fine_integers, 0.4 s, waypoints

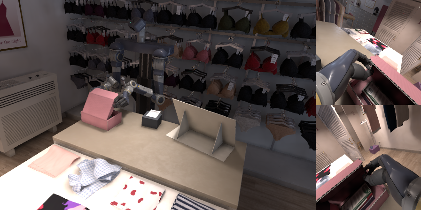R 532 -104 145, 77 44 -46, 53 -84 8, 6, tips 21 38 124, 26 65 129, 6 53 125, -10 43 56, -22 42 51. L 543 94 151, 77 -42 -48, -51 -85 -8, 8, tips 20 -38 124, 24 -65 128, 9 -57 128, -10 -43 55, -22 -42 50. Base. Camera 1718 936 820, -83 -36 -41, -43 90 7
53169,-10434,14539,-23961,-7527,-14868,648,2078,3779,12384,2583,6531,12882,625,5322,12480,-990,4326,5575,-2178,4173,5114,54311,9375,15056,24301,-7345,14730,764,1951,-3821,12411,2424,-6484,12783,905,-5687,12787,-1029,-4268,5549,-2220,-4227,5050,0,0,0

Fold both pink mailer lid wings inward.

51211,-10473,11441,-23685,-7973,-14520,0,1731,5421,11704,2134,4208,12145,541,4555,12119,-1005,4270,5589,-2125,4129,5152,52056,9178,12571,23974,-7796,14461,55,1684,-5410,11786,2140,-4506,12197,569,-4166,12069,-1062,-4210,5583,-2159,-4177,5097,-75,14,2
